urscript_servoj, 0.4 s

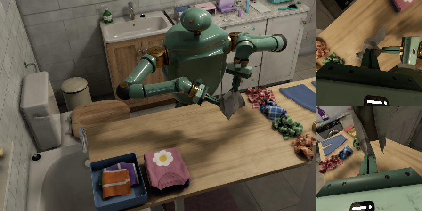R joints 92 51 -87 138 42 -43 68, 470 -23 205, 53 77 -37, 82 -57 0, 3. L joints 122 23 -81 90 138 -109 56, 529 36 312, 19 -23 -96, -77 -64 0, 2. Torso joints 240. Base. Camera 1690 -587 1243, -77 16 -62, 26 96 -7
servoj([1.6090, 0.8966, -1.5254, 2.4003, 0.7342, -0.7572, 1.1826]) # right
rq_move(249) # right
servoj([2.1312, 0.3940, -1.4155, 1.5697, 2.4114, -1.9084, 0.9719]) # left
rq_move(250) # left
set_torso([0.240])
set_base([0.000, 0.000, 0.0000])

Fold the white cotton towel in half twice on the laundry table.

servoj([1.6113, 0.8965, -1.5254, 2.3979, 0.7376, -0.7549, 1.1810]) # right
rq_move(246) # right
rq_move(247) # left
set_base([0.000, 0.000, -0.0001])
